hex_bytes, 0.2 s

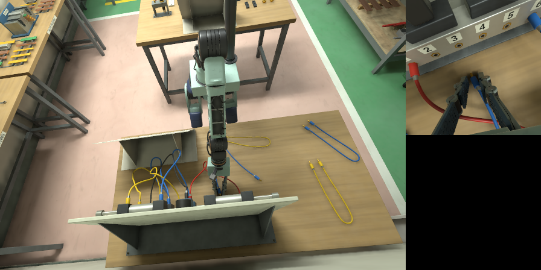R -23 941 178, -2 87 -49, -100 0 4, 24. Base. Camera 967, -10 89 45, 99 11 0

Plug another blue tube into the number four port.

7B08077CE800800800D39800800800
